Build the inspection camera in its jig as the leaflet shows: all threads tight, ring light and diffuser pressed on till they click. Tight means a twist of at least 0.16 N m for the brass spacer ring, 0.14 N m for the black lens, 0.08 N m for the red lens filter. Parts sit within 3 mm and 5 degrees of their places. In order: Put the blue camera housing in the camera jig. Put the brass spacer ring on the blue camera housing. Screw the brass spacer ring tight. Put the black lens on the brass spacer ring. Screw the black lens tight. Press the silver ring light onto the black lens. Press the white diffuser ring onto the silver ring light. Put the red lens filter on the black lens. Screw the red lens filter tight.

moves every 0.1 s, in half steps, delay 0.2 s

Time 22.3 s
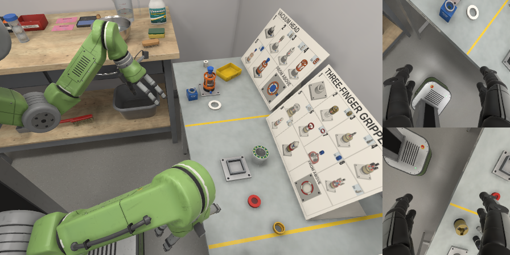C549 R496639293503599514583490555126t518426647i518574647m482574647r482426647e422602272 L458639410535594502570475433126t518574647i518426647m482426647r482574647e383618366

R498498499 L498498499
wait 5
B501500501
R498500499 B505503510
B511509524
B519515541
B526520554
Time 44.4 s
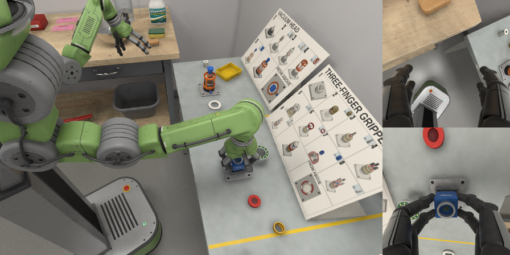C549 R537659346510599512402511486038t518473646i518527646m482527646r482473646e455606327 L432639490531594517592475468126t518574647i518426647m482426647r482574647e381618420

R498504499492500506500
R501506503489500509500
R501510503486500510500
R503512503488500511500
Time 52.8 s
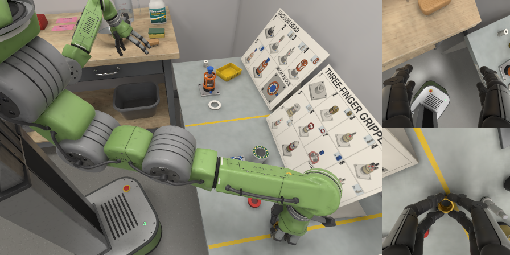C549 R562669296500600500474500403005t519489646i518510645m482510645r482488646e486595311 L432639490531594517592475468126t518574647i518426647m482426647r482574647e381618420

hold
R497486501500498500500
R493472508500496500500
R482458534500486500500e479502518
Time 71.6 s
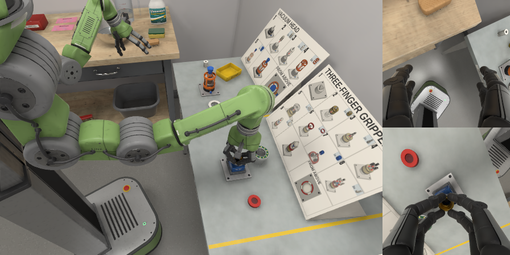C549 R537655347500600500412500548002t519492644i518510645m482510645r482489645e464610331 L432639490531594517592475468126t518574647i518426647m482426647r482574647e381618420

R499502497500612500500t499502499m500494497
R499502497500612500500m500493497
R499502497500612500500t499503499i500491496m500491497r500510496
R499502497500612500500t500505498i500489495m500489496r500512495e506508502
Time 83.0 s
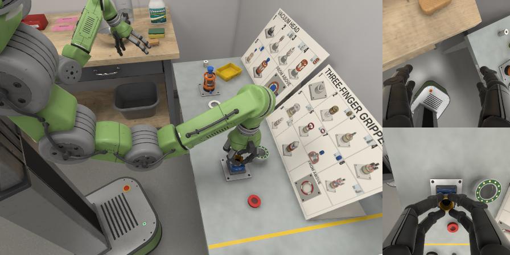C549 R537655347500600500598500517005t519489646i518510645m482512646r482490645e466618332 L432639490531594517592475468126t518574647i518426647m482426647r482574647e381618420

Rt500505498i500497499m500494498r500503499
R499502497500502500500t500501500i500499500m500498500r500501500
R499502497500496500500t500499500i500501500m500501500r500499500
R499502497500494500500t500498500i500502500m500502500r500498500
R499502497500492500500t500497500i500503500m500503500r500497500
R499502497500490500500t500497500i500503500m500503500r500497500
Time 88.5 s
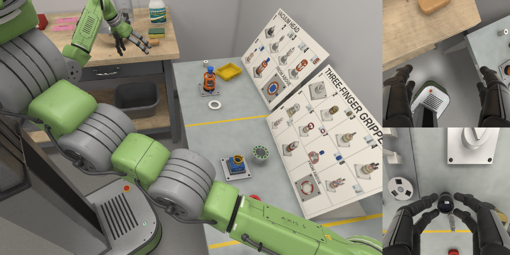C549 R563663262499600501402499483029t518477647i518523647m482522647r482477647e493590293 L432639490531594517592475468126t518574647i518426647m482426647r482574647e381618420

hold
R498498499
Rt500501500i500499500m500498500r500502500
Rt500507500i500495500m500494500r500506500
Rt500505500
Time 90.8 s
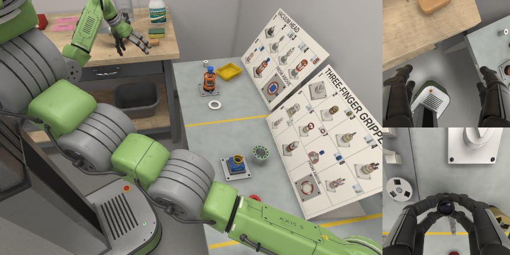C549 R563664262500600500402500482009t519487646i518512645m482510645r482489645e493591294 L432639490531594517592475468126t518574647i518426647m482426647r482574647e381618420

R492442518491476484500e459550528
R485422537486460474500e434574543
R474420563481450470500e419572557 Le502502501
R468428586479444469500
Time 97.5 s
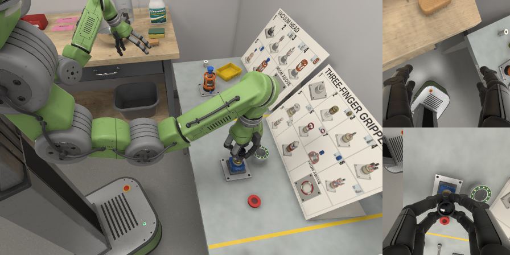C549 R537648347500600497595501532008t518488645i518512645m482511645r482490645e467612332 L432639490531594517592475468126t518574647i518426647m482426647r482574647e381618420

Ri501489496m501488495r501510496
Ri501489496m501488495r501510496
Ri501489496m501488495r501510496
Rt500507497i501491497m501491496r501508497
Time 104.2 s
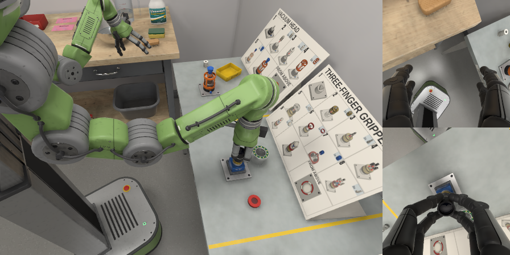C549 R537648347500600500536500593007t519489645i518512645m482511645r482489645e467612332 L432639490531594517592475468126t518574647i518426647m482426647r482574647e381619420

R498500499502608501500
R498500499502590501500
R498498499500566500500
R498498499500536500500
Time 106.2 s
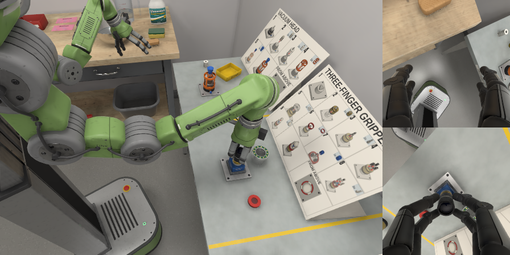C549 R537648347500600500540500591024t518480647i518520647m482520647r482480647e466609332 L432639490531594517592475468126t518574647i518426647m482426647r482574647e381619420

R499498497500388500500
R499498497500388500500
R498498499500388500500
R498498499500386500500
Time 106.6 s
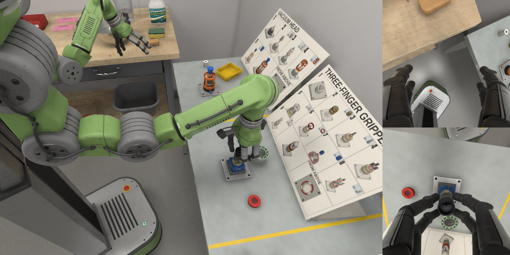C549 R537648347500600500452500588024t518480647i518520647m482520647r482480647e465605331 L432639490531594517592475468126t518574647i518426647m482426647r482574647e381619420

R498498499500388500500
R496500499500388500500
R498498499501388498500
R498498499501388498500
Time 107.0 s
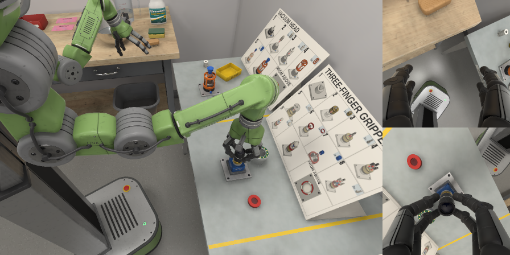C549 R537648347500600500403500524024t518480647i518520647m482520647r482480647e464601331 L432639490531594517592475468126t518574647i518426647m482426647r482574647e381619420

R498498499500386500500
R498498499500388500500
R499498497500388500500
R499500497500388500500
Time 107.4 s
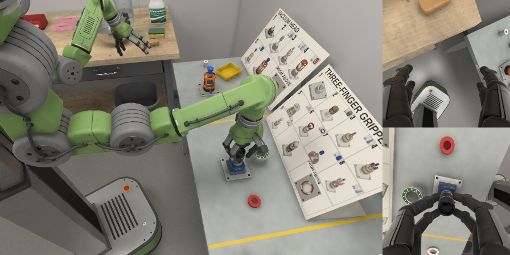C549 R537648348500600500411500454024t518480647i518520647m482520647r482480647e463598331 L432639490531594517592475468126t518574647i518426647m482426647r482574647e381619420

R498500499500386500500
R498498499500388500500
R498498499500392500500e500494500
R498498499500410500500
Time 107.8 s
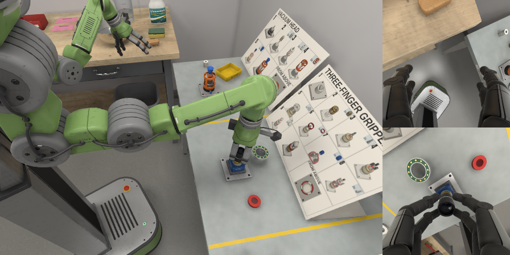C549 R537648347500600500473500404024t518480647i518520647m482520647r482480647e463595331 L432639490531594517592475468126t518574647i518426647m482426647r482574647e381619420

R498498499500434500500
R498498499501464498500
hold
hold
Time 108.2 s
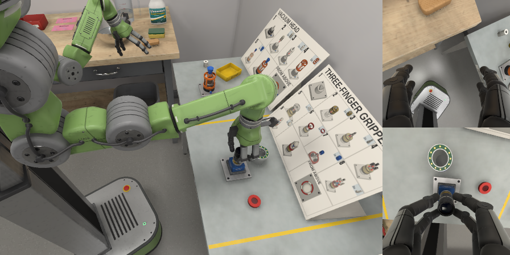C549 R537648347500600499530499405024t518480647i518520647m482520647r482480647e463593331 L432639490531594517592475468126t518574647i518426647m482426647r482574647e381619420

R499498497
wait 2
Rt500505500i500495500m500495500r500505500
R498498499500502500500
Rt500505500i500495500m500495500r500505500
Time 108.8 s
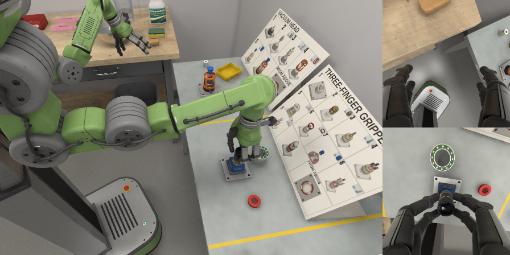C549 R537648347501600500532500405024t518480647i518520647m482520647r482480647e462593331 L432639490531594517592475468126t518574647i518426647m482426647r482574647e381619420

R498500499500504500500t500501499i500498499m500498499r500502499
R499500497500506500500t500504498i500494497m500493497r500507497
R499500497500510500500t500506497i500491496m500491496r500510496
R498500499500528500500t500505498i500493497m500492497r500508497
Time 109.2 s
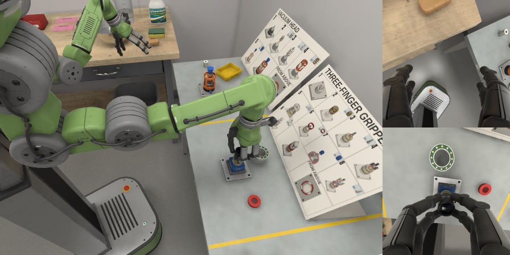C549 R537648347500600500530500405014t518485646i518515646m482515646r482485647e462593331 L432639490531594517592475468126t518574647i518426647m482426647r482574647e381619420

R498500499502550501500t500505498i500493498m500492497r500508497
R498498499502576501500t500506498i500492498m500491497r500509497
R498498499500598500500
R498500499500610500500t500506498i500491497m500491497r500510496
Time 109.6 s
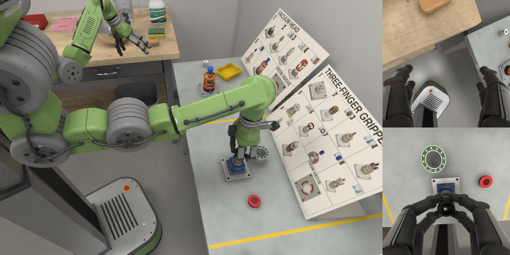C549 R537648347500600500504500400010t518487645i518513645m482513645r482487645e462594331 L432639490531594517592475468126t518574647i518426647m482426647r482574647e381619420

R498500499500612500500t500507498i500489496m500489496r500511496
R498500499500614500500t500508497i500488495m500487495r500513495
R498500499500612500500t500509496i500487494r500513494
R498500499500612500500t499509496i500486494m500486494r500514494
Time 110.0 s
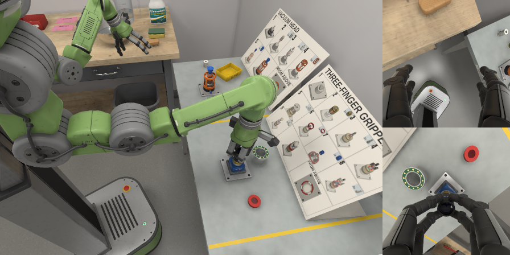C549 R537648347500600500424500435008t519488645i518512645m482512645r482488645e463599331 L432639490531594517592475468126t518574647i518426647m482426647r482574647e381619420

R498500499500612500500
R499498497500612500500
R499498497500612500500
R500498500500612500500
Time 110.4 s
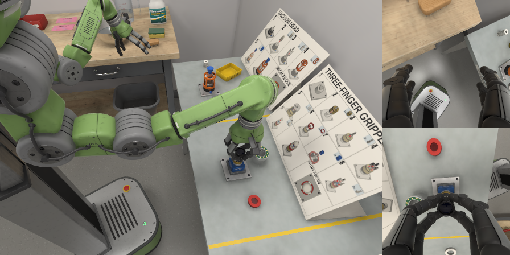C549 R537648347500600500400500500007t519488645i518511645m482511645r482489645e464602331 L432639490531594517592475468126t518574647i518426647m482426647r482574647e381619420

R498500499500612500500
R498500499500612500500
R499500497500612500500
R499498497502612501500e504506499
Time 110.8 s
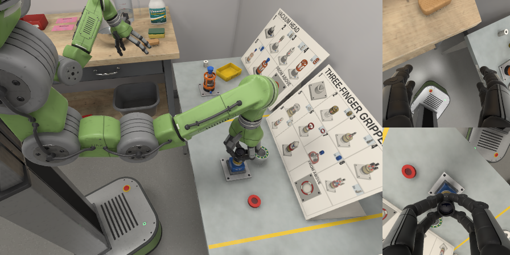C549 R537648347500600500432501573007t519488645i518511645m482511645r482489645e465607331 L432639490531594517592475468126t518574647i518426647m482426647r482574647e381619420

R498500499502612501500e502498501
R498500499500612500500
R498498499500612500500
R498500499500614500500
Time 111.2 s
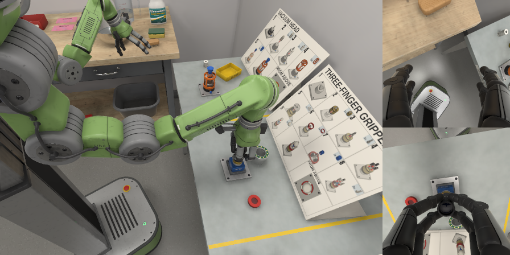C549 R537648347500600500506500600007t519488645i518511645m482511645r482489645e465608331 L432639490531594517592475468126t518574647i518426647m482426647r482574647e381619420

R499500497500612500500
R498500499500612500500
R498500499500608500500
R498500499500590500500
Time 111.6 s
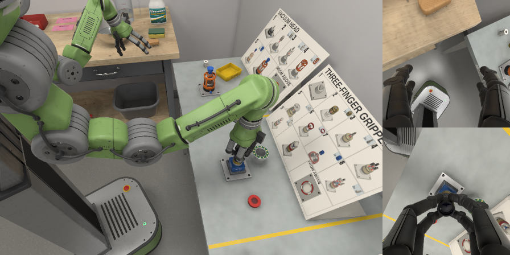C549 R537648347500600500577500564007t519488645i518511645m482511645r482489645e466612332 L432639490531594517592475468126t518574647i518426647m482426647r482574647e381619420

R498498499500566500500
R498498499500536500500
Rt500508497i500489496m500489496r500511496
Rt500506498i501492497m501492497r501508497
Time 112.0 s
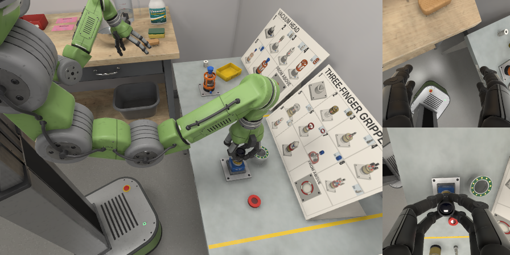C549 R537648347500600500599500510007t519488645i518511645m482511645r482489645e467613332 L432639490531594517592475468126t518574647i518426647m482426647r482574647e381619420

hold
R498500499t499504499i500493498m500494498r500506498
Rt500502499i500498499m500498499r500502499
R498500499500498500500t500499500i500501500m500501500r500499500
R498500499500494500500m500501500
R498498499500490500500t500498500i500502500m500502500r500498500
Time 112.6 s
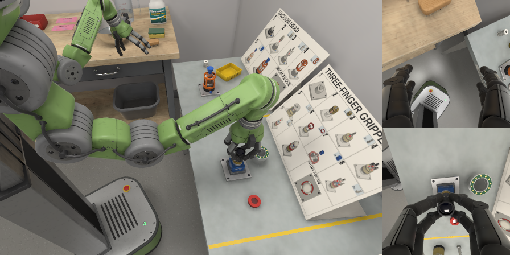C549 R537648347500600500600500509009t519488646i518513645m482512646r482487646e467613332 L432639490531594517592475468126t518574647i518426647m482426647r482574647e381619420

R498498499500472500500t500497500i500502500m500503500r500498500
R498498499500448500500t500496500i500503500m500504500r500497500
R498498499500418500500i500503500r500497500
R498498499500394500500i500502500
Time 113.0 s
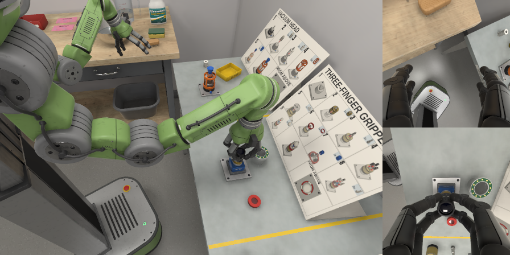C549 R537648347500600500597500523013t519485646i518515646m482515646r482485646e467613332 L432639490531594517592475468126t518574647i518426647m482426647r482574647e381619420

R498498499500382500500i500501500r500499500
R499498497500382500500i500501500r500499500
R499498497502382501500t499499501i500501501m500501501
R498498499502380501500t499498501i500502501m500502501r500498501
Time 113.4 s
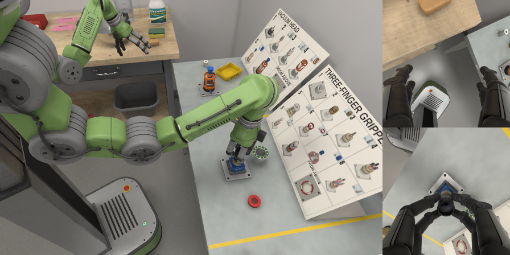C549 R537648347500600499554501584018t519483646i518517646m482517646r482483646e466610332 L432639490531594517592475468126t518574647i518426647m482426647r482574647e381619420

R498498499501380498500
R498500499501382498500
R498498499500382500500i500501500m500501500
R498498499500380500500
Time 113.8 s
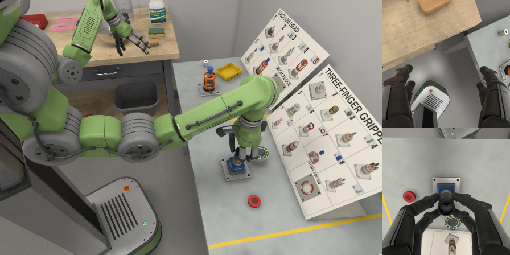C549 R537648347500600500471500596021t518481647i518518646m482519646r482481647e465607331 L432639490531594517592475468126t518574647i518426647m482426647r482574647e381619420

R498498499500380500500
R496500499500380500500
R496500499501380498500
R498498499501382498500
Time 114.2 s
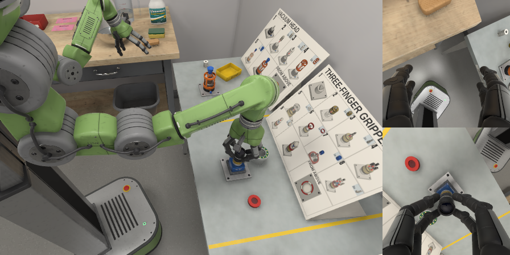C549 R537648347499600500404499529022t518481647i518519646m482519647r482481647e464602331 L432639490531594517592475468126t518574647i518426647m482426647r482574647e381619420

R499498497500382500500
R498498499500380500500
R498498499501380498500
R498498499501380498500
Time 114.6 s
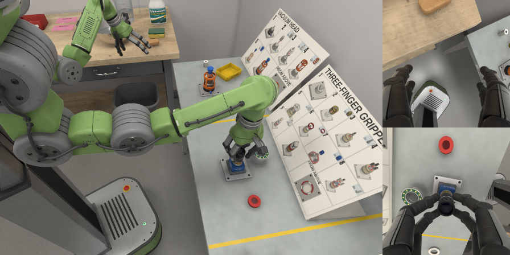C549 R537648347499600500416499446022t518481647i518519646m482519647r482481647e463598331 L432639490531594517592475468126t518574647i518426647m482426647r482574647e381619420

R499498497500380500500
R498498499500386500500
R498498499501406498500
R498500499501430498500e500500500
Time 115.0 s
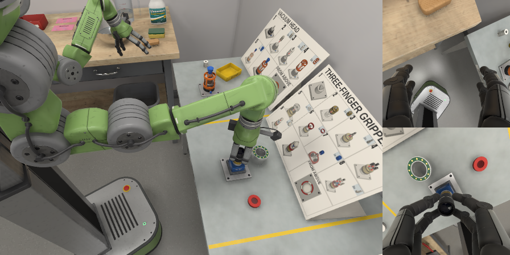C549 R537648347500600500476500403022t518481647i518519646m482519647r482481647e463595331 L432639490531594517592475468126t518574647i518426647m482426647r482574647e381619420

R499498497500462500500
hold
R498498499
hold
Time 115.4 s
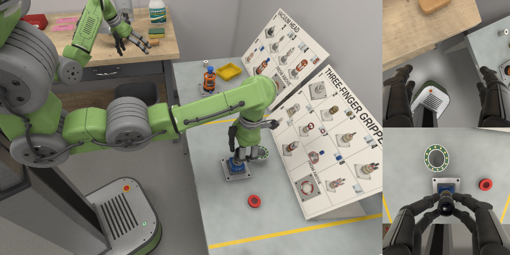C549 R537648347500600500519500402022t518481647i518519646m482519647r482481647e462593331 L432639490531594517592475468126t518574647i518426647m482426647r482574647e381619420

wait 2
Rt500505500i500495500m500495500r500505500
R498498499500502500500
Rt500505500r500505500
R498500499500504500500t500501500i500499500m500498500
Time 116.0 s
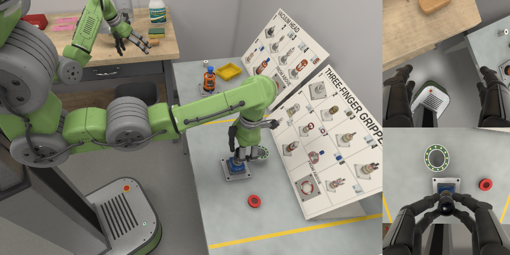C549 R537648347500600500519500402018t518483647i518518647m482518647r482483647e462593331 L432639490531594517592475468126t518574647i518426647m482426647r482574647e381619420

R498500499500506500500t500505498i500493497m500493497r500508497
R498500499500512500500t500509496i500487494m500487494r500513494
R499500497500528500500t500511495i500484493m500484493r500516493
R499498497501552498500r500513494
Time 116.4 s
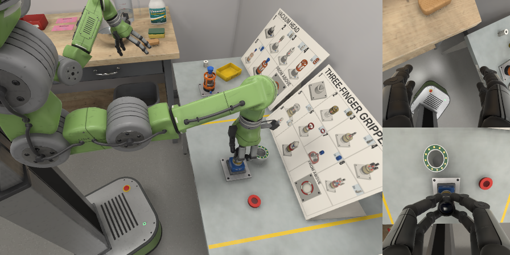C549 R537648347500600500515500401011t518487646i518514646m482514646r482487646e462593331 L432639490531594517592475468126t518574647i518426647m482426647r482574647e381619420

R498498499501582498500i500487495m500487495
R498498499500604500500m500488495
R498498499500616500500
R498498499500620500500i500488495
